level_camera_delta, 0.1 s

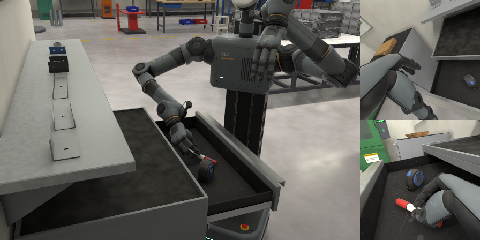R 73 606 1084, 67 70 -24, -23 -11 -97, 5, tips 18 34 123, 24 54 124, 6 59 125, -14 43 57. L 256 254 970, 0 100 0, 42 0 91, 96, tips 17 13 122, 29 -106 123, 6 -107 125, -18 -107 121. Camera 1489, 1 40 92, 100 -2 0

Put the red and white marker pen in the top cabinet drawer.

R500508500500500500495t500503499i500501500m500495498r500499503 L500500500
